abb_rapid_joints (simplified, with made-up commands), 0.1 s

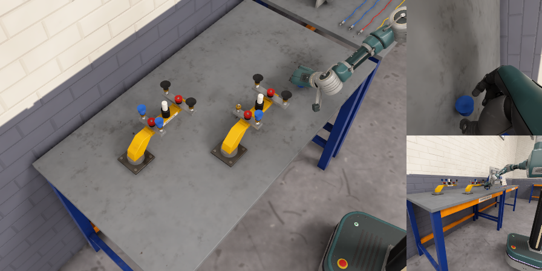R joints 92 45 -119 105 29 -79 59, 589 -262 889, 8 -66 -75, 99 12 0, 26, tips 15 18 124, 15 76 125, 6 43 74, -10 40 66, -21 39 60. Torso joints 691. Base. Camera 373 950 2155, 29 -50 -82, -88 -48 -2
MoveAbsJ [92.1,45.1,-118.8,105.1,29.0,-78.8,59.0], v10, fine, tool0;
g_MoveTo 26.4;
Set_thumb [15.2,18.2,124.4];
Set_index [14.8,75.6,125.3];
Set_middle [6.0,43.4,73.9];
Set_ring [-9.7,40.4,66.1];
Set_little [-20.9,39.0,59.5];
Set_torso [690.5];
Set_base [0.0,0.0,0.0];

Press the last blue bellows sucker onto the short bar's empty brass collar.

MoveAbsJ [91.0,44.9,-118.9,104.5,28.0,-78.4,59.7], v80, fine, tool0;
Set_thumb [14.4,18.0,124.4];
Set_index [15.4,74.6,125.2];
Set_middle [5.7,43.9,74.2];
Set_little [-20.6,39.0,59.7];
